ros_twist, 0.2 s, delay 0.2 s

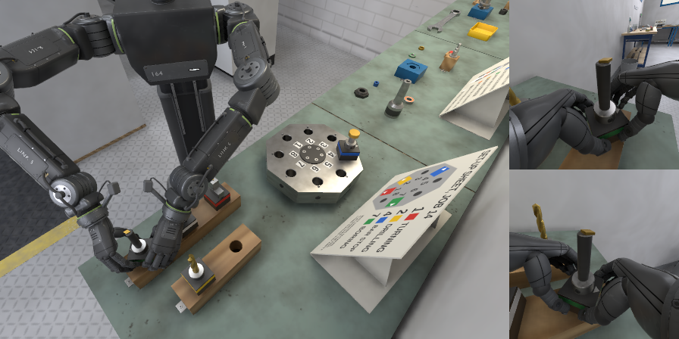R 637 -157 82, 7 55 -83, 99 -15 -1, 46, tips 12 9 104, 18 68 105, 3 68 105, -10 65 102, -24 64 92. L 640 -126 82, -9 -55 -83, -99 16 0, 50, tips 13 -9 105, 18 -72 105, 3 -72 106, -10 -67 103, -23 -75 91. Base. Camera 957 53 720, -62 15 -77, 23 97 1

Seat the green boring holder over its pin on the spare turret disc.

right_twist: {linear: {x: 0.002, y: -0.001, z: 0.013}, angular: {x: 0.00, y: 0.00, z: 0.00}}
right_gripper: {position: 0.031}
right_thumb: {thumb_x: 0.000, thumb_y: 0.000, thumb_z: 0.000}
right_index: {index_x: 0.000, index_y: 0.000, index_z: 0.000}
right_middle: {middle_x: 0.000, middle_y: 0.000, middle_z: 0.000}
right_ring: {ring_x: 0.000, ring_y: 0.000, ring_z: 0.000}
right_little: {little_x: 0.000, little_y: 0.000, little_z: 0.000}
left_twist: {linear: {x: -0.003, y: 0.000, z: 0.010}, angular: {x: 0.00, y: 0.00, z: 0.00}}
left_gripper: {position: 0.031}
left_thumb: {thumb_x: 0.010, thumb_y: -0.060, thumb_z: -0.035}
left_index: {index_x: 0.002, index_y: 0.038, index_z: -0.012}
left_middle: {middle_x: 0.000, middle_y: 0.024, middle_z: -0.008}
left_ring: {ring_x: 0.000, ring_y: 0.000, ring_z: 0.000}
left_little: {little_x: 0.000, little_y: 0.005, little_z: 0.003}
cmd_vel: {linear: {x: 0.000, y: 0.000}, angular: {z: 0.00}}
